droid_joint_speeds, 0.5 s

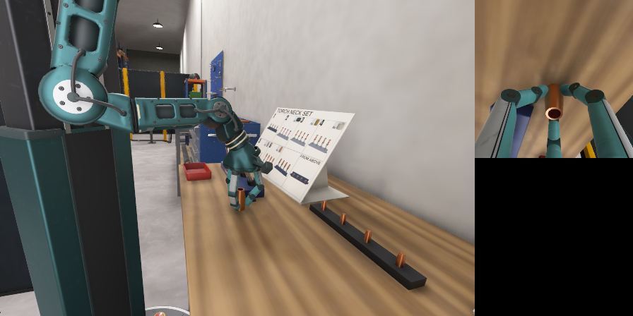R joints -49 -22 114 -17 -56 -153, 254 159 23, 0 0 -100, -89 -45 0, 23, tips 0 -20 152, 17 10 152, -17 10 152. Torso joints 813. Base. Camera 415 -341 283, -32 91 -26, 94 34 4

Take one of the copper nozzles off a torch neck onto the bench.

[0.02, 0.00, 0.01, 0.06, 0.02, -0.11, 0.80, 0.000, -0.049, 0.021, 0.060, 0.035, 0.039, -0.062, 0.036, 0.037, 0.000, 0.000, 0.000, 0.000]
